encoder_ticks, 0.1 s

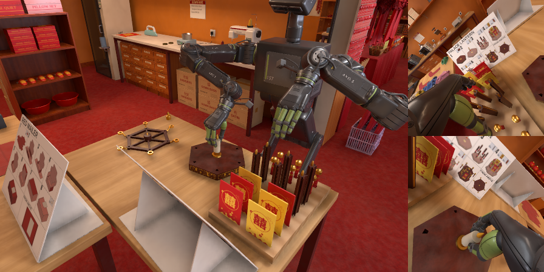R joints 95 26 -110 115 48 -76 102, 470 -55 71, 1 0 -100, 100 -4 1, 19, tips 15 29 124, 24 64 126, 7 62 125, -10 43 56, -22 42 50. L joints 72 52 -48 123 62 -101 56, 459 218 239, 0 0 -100, -100 0 0, 96, tips 15 12 123, 21 -106 124, 4 -106 125, -13 -107 122, -28 -104 102. Torso joints 409. Base. Camera 1169 531 626, -63 -59 -50, -68 73 0
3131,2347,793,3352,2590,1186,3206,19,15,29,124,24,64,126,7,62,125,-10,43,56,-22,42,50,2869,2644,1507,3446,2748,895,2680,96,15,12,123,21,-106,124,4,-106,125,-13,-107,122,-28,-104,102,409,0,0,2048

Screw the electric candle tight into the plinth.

3118,2315,809,3333,2610,1112,3284,4,22,65,107,21,42,118,5,46,117,-10,44,55,-22,42,50,2869,2644,1507,3446,2748,896,2679,96,15,12,123,21,-106,124,4,-106,125,-13,-107,122,-28,-104,102,409,0,0,2048
